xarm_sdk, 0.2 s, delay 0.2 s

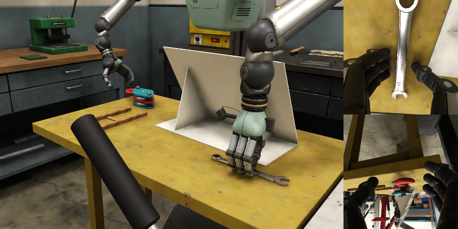R 378 -298 905, -11 67 -73, -99 -16 1, 79, tips 0 -49 145, 23 47 147, 0 48 146, -23 48 146. L 344 562 879, 2 1 -100, -93 -36 -2, 36, tips 0 28 145, 23 -26 146, 0 -26 146, -23 -26 147. Base. Camera 864 1139 1263, -44 -84 -32, -89 46 0
right.set_servo_cartesian([377.6, -297.5, 905.1, 179.6, 43.0, -81.3])
right.set_gripper_position(534)
right.move_thumb(0.0, -49.2, 144.7)
right.move_index(23.0, 47.5, 146.6)
right.move_middle(0.0, 47.7, 146.4)
right.move_ring(-23.0, 47.6, 146.5)
left.set_servo_cartesian([344.4, 561.7, 878.6, -178.9, 0.1, -69.1])
left.set_gripper_position(244)
left.move_thumb(0.0, 27.6, 144.7)
left.move_index(23.0, -26.0, 146.4)
left.move_middle(0.0, -26.4, 146.2)
left.move_ring(-23.0, -26.0, 146.6)
base.move(0.0, 0.0, 0.0)

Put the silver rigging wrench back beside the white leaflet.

right.set_servo_cartesian([377.9, -298.5, 907.0, 179.6, 43.0, -81.2])
right.set_gripper_position(577)
right.move_thumb(0.0, -53.7, 144.7)
right.move_index(23.0, 52.0, 146.6)
right.move_middle(0.0, 52.2, 146.4)
right.move_ring(-23.0, 52.1, 146.5)
left.set_servo_cartesian([344.5, 562.5, 883.7, -178.9, 0.0, -69.1])
left.set_gripper_position(266)
left.move_thumb(0.0, 29.1, 144.7)
left.move_index(23.0, -27.3, 146.3)
left.move_middle(0.0, -28.0, 146.1)
left.move_ring(-23.0, -27.2, 146.6)
